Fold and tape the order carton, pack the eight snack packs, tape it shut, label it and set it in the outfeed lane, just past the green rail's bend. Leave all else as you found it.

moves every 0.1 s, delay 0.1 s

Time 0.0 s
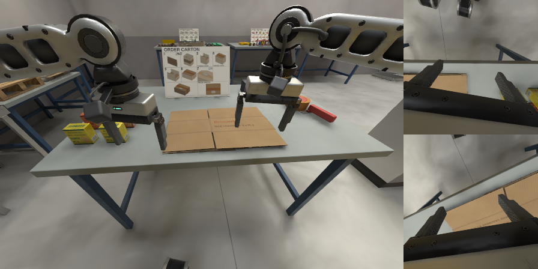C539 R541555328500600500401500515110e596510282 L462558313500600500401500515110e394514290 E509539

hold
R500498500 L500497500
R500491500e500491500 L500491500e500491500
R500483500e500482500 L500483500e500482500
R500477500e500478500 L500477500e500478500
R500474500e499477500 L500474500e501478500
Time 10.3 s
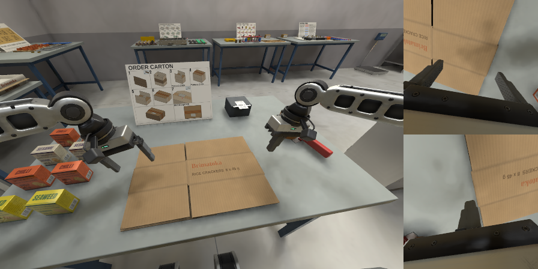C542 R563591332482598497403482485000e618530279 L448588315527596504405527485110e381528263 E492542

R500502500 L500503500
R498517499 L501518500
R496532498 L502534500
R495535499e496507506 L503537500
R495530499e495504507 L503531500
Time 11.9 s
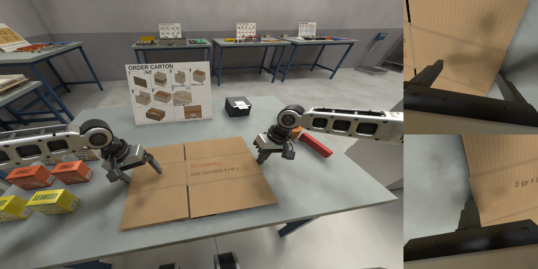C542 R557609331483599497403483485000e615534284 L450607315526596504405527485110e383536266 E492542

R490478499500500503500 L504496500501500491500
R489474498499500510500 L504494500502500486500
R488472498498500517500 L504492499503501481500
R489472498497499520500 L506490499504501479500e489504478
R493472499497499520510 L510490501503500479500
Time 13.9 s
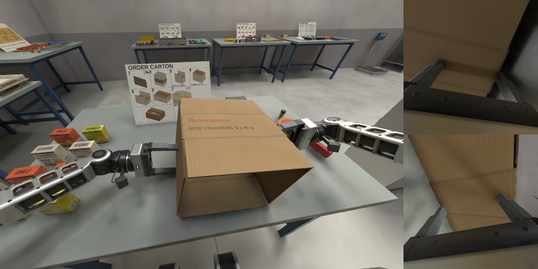C542 R559582332403517485484401497110e619548273 L481589320598513515487599498110e387567254 E492542

R489503498498500511500e491526497 L519480502501500491500e515521499
L514461501e506506502
L513448502e497490509
R498502499 L515443502
R499502500e499504498 L516444502
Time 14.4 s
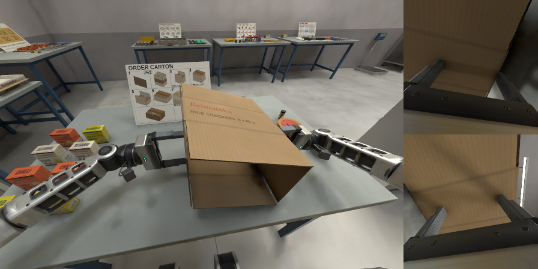C542 R556583331401499485501400500110e616559272 L489573321599499515501600500110e392574254 E492542

Re499505498 L518449502
R501500500 L517460502
L515471502
L510483501
Re499503499 L503495501
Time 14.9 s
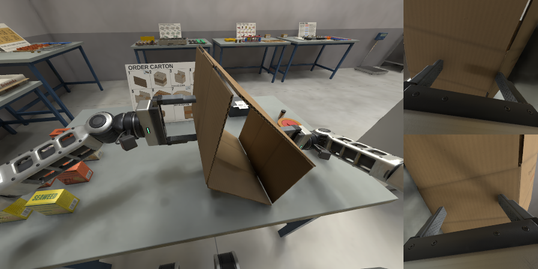C542 R556584331401500485500400500110e616560271 L498549322599500515500600500110e392562265 E492542

L493513500
L483530498
L478544497e496521474
Re499503499 L478553496e499522474
L483557497e504523477
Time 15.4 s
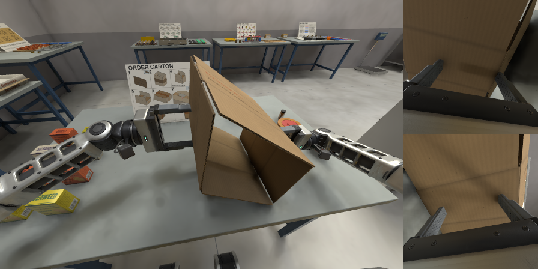C542 R556584331401500485500400500110e615561271 L493559321599500515500600500110e391568259 E492542

L488556498e509523483
R499501500 L495546499e510519490
R497501499 L501534500e510514496
R496501499 L505520500
hold
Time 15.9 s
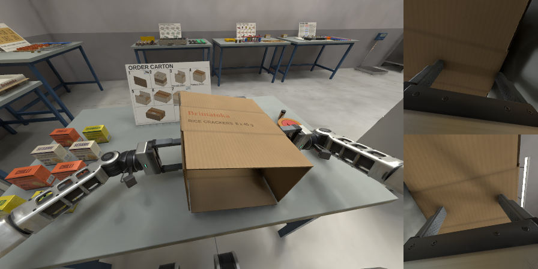C542 R556583331401500485500400500110e615561271 L486585321599499515501600500110e395578251 E492542

hold
hold
R493492499e499504497 L504492499
R491482500499499500500e499504497 L502482499498499502500
R486473501493498499500e499503500 L497472497492498501500
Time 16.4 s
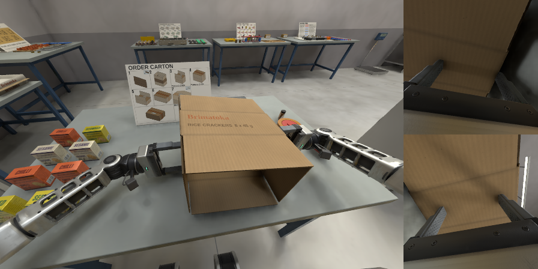C542 R556582331401500485500400500110e615562270 L486586320599498515502600500110e395579250 E492542

R480468502484496497500e496504505 L492468494484498499500e483484495
R474466504475495495500e490508510 L487466492475497497500e481482489
R470468505467495494500e485510515 L484468490467496495500e480480485
R466474506463494492500e484506520 L481473489462495493500e482483480
R464480506461493491500e482503523 L480478488460495492500e484485477
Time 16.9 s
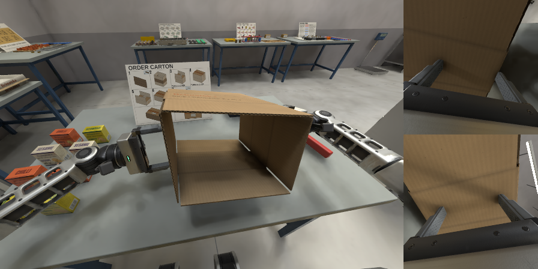C542 R547567333402501479492407535110e612565274 L478570318597498522510593466110e386571244 E492542

R464487506460494489500e480504523 L480485488459495490500e487488476
R465494505460494488500e481502522 L481492489460496489500e491492477
R469503504462495488500e483500519 L485500490462497489500e496498479
R474510503465496489500e485499515 L489506492464499489500e501504483
R480515502470497490500 L493511494469500490500e504508488
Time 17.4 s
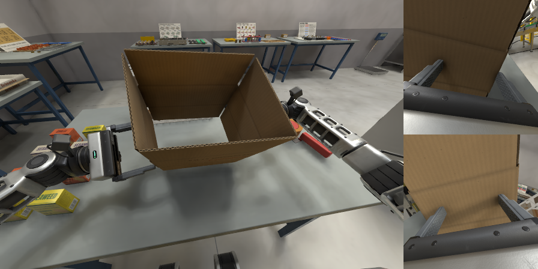C542 R532562337405501468471458586110e603565285 L466563312594499535532543415110e380566230 E492542

R484517500475498491500 L497514496475501491500e504508493
R490517499483498494500e489510502 L501514497483501494500
R493515499490499497500e490511500 L504513498490502497500
R495512498 L505511499
R497508499 L504506498
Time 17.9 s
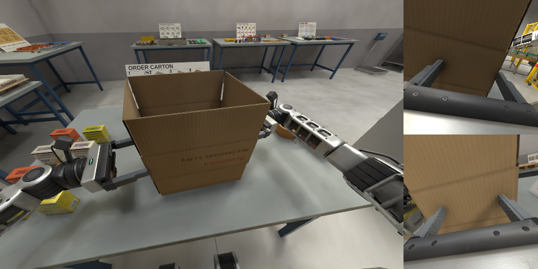C542 R527570338406500465465499594110e597568288 L462571311593500538538501407110e381568224 E492542

R507501503 L496500495e502503496
R519493506502499501500 L486494492501503500488e501501490
R524481504515498504500 L483489491507503505500e500500490
R519472499529497508500 L487484491516504510481e498497494
R513466493540496510500 L493479492524506515500e496493501
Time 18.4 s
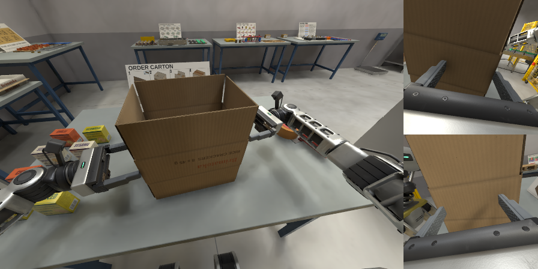C542 R533568340407501463463490593110e598566289 L457570308594501535535506406098e382569220 E492542

R510463490545495512500 L498477494529507518480e494490506
R507462490547495513500 L501476494531507519500
R504462492548495513500 L501476494531507520480
R502462492548494512500 L500476495531507520500
R500463492546494510500 L500477495531507519481
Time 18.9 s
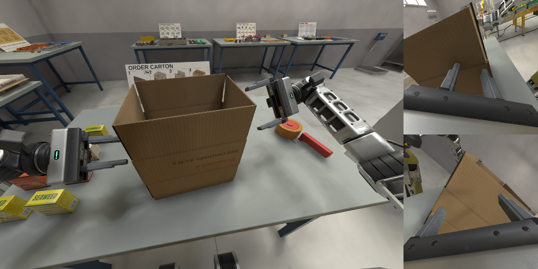C542 R538548335409513461468419548110e602561289 L456558304595517528512561422039e379564223 E492542

R491467491541493496500 L500477495531508519500
R483472490534493480500 L500476496531508519480
R477478489526495467500 L499476496531507519500
R477484491518499462500 L499478496529506518500
R486491495510501475500 L499486497518504511500
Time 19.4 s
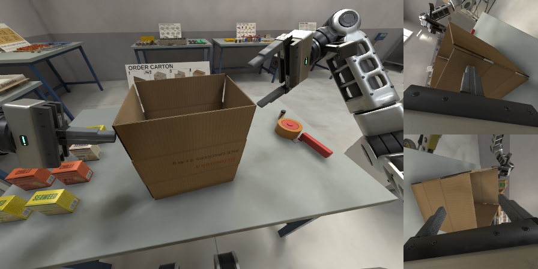C542 R532532330423556470448417480110e599547297 L455545302589534530475592470000e376558228 E492542

R496497499503501491500
L501499501501500500500
R500500500500500501500
hold
R499500500 L500501502499501500500
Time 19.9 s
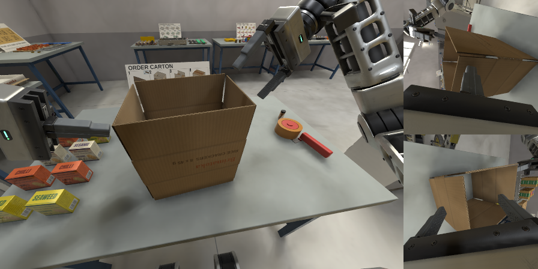C542 R529530329438575476430433474110e595539302 L455541301586538533465593487000e375556229 E492542

R492500500500504500500e505496497 L498500511499505500500
R484500501500509500500e508491496 L496500521500509500500
R480500501500512500500 L496500525500511500500
R479501500500511500500 L499500524500511500500
R474501496 L511500516500506502500
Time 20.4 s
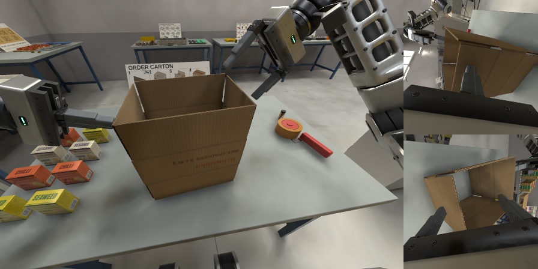C542 R523530329436575484428433482110e597537301 L454541309590538523464593491000e379560241 E492542

R469503492500500501500 L523502507499500504500
R468508489500497501500 L528502502499497506500
R469514487500496500500 L528501501499497507500
R472520487500496497500 L529499502499497507500
R476524488501496493500 L529500503498497506500
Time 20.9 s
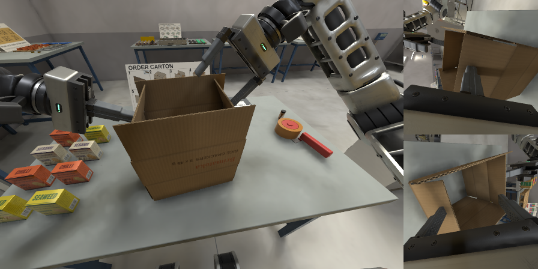C542 R507533325436575485427434483110e590538305 L465542313587546519456589490000e383559255 E492542

R480529489504496486500 L526507503498497506500
R483531489506496480500 L523514501498497507500
R485532491507498475500e471482512 L516522500498497508500
R488533494508499472500e470472511 L509527499498497508500
R492534497509499471500e468464508 L497531496497498509500
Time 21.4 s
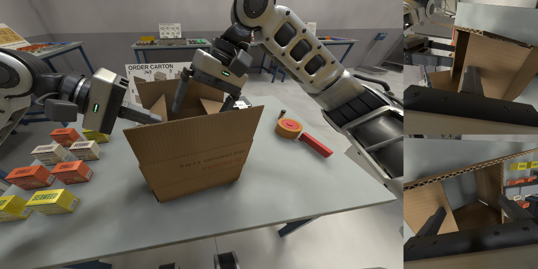C542 R497548320463592489411462474110e577534311 L477547314579558522444582485000e388557265 E492542

R495531499508500473500e470462504 L489529495497499508500
R498520500505500483500e481475501 L491517497498499505500
Re494492500
R501502500500500500500 L500500500
hold
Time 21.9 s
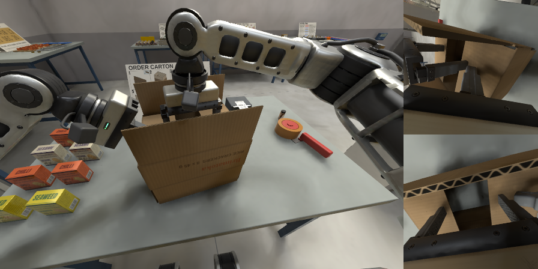C542 R495560319500600500404500471109e565520313 L475558313571567522436574480000e387558262 E492542

L497498501500500501500
L485485508499500504500
L472470516498501506500
L470463522498505508500
L474463525499511510500
